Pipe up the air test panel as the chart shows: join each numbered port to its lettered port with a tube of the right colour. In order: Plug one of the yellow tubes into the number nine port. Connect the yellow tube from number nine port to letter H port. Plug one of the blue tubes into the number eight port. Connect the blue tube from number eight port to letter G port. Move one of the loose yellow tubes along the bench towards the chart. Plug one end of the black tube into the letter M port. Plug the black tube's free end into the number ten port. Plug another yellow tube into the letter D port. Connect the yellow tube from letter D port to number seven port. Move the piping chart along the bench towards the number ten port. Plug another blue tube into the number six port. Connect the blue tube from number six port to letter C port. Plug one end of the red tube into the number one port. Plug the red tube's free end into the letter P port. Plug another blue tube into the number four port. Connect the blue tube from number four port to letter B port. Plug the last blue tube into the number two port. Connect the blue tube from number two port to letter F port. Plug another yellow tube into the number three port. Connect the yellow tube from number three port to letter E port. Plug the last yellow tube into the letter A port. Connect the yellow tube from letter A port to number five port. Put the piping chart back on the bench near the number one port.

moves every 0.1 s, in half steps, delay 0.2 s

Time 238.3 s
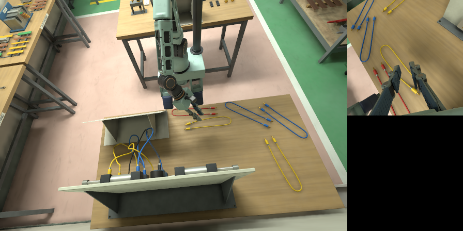C563 R511705350551584481467498406026e477582423

R559550554504474507500
R546552541502480506500
R531552528501486504500
R518548517501492502500
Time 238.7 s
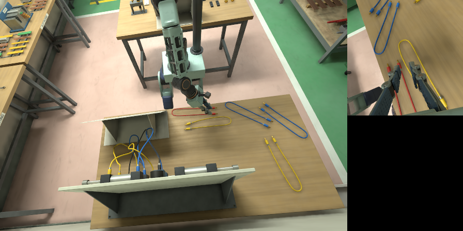C563 R526715364551586494489500401026e479584417

R507536508501496502500
R501518502
hold
hold
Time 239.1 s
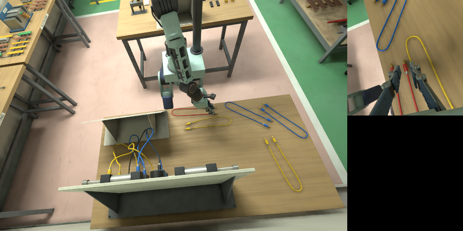C563 R530726368549587499497500400026e479588407

hold
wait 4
R501514504499498498500
R505528509
R505536509500498500500
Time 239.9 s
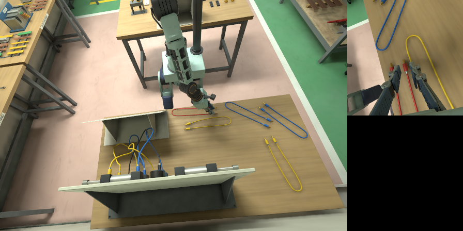C563 R530726368549587499497500400026e479588406

R504534507
R501528504
R501520502e493514479
R501512502e498508488
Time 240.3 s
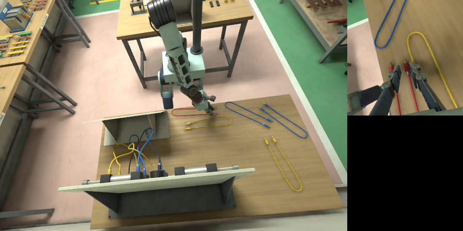C563 R531733369549587499499500400026e476592399

Re501502496
hold
hold
R500500500500500500474
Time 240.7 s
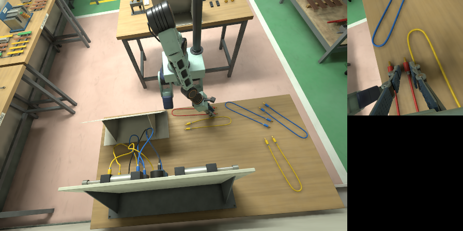C563 R531736370549587499498500400026e475594396

hold
hold
hold
hold
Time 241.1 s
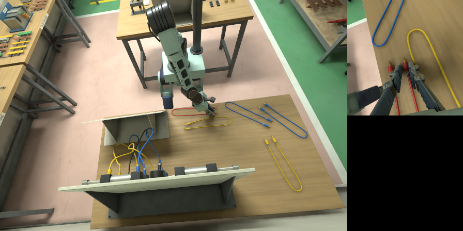C563 R531736370549587499498500400015e475594396

R500480500
R499454498
R499430498
R499414498502500499500
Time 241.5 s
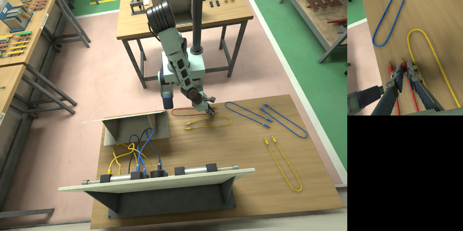C563 R531734369549587499498500400013e475593397

R498404494506500500500
R497396492508500499500
R497396491510502499500
R495394487513502500500
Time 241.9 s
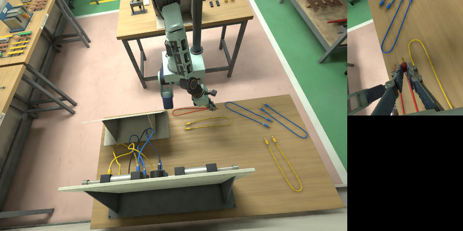C563 R531716369549587500498501400013e481583417

R492394484516502499500
R491396480522502497500
R487396475527504497500
R485398469531506498500
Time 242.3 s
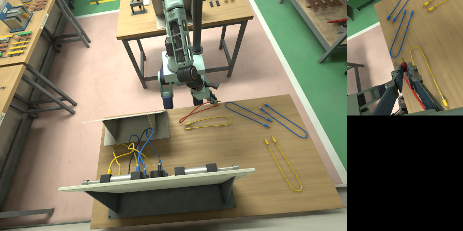C563 R530693367549587507496510401013e483580431

R481406464535508497500
R479412457536510494500
R474422448529518492500
R471434440521528493500
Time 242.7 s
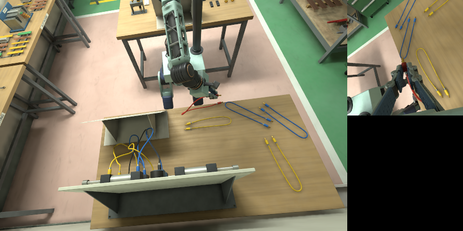C563 R527671361550583522492530405013e482581426

R471450440511532494500
R474466441502536495500
R477480445495536498500
R480488448492536501500
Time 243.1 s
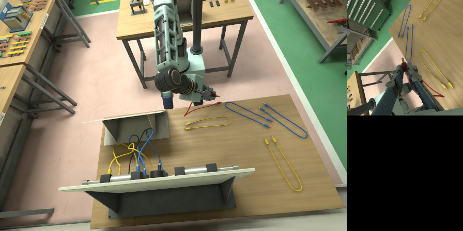C563 R520657349558577525477546414013e479584417

R481494451489536504500
R482500453487536505500
R484506455486534507500
R486510454486534509500
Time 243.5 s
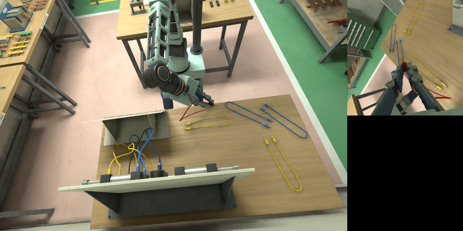C563 R516653338563578505455542421013e478583420

R489514455486534509500
R486518454487534511500
R488524451487534513500
R491534450489534512500
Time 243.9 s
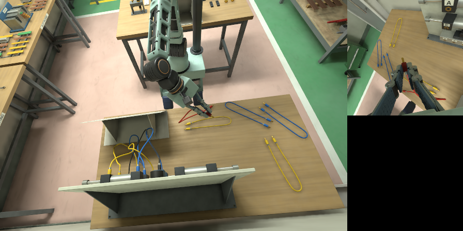C563 R513655328557580482434531432013e479581426

R495548449489534512500
R496560446492534513500
R499576448496532514500
R501590449498528511500
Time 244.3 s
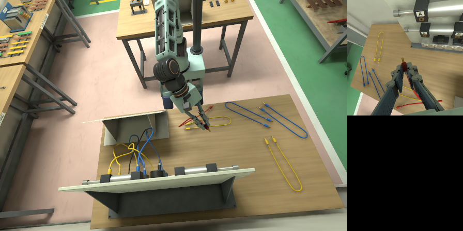C563 R511663317543582462416520449013e481581427

R503598454499524509500
R506600462501520508500
R509600465503518508500
R509604465502516506500
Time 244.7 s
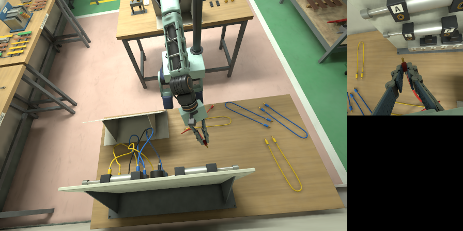C563 R511681306527584453406512468013e483584416

R507600470503516503500
R506596475503518501500
R506590475501516504500
R505578477499514504500
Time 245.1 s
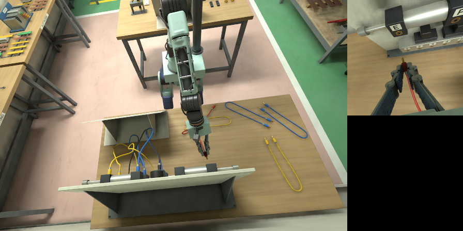C563 R512702298518586452402510480013e488590401

R502558476499510509500
R498544471497504516500
R499524477499502515500
hold
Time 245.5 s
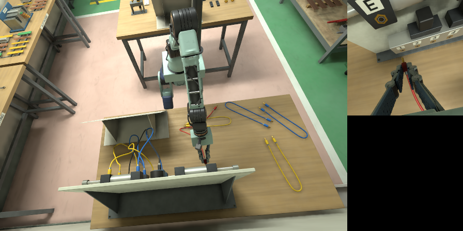C563 R513719292510587451401506491013e497599390

R500498500499500503500
hold
hold
R500500494500504500500
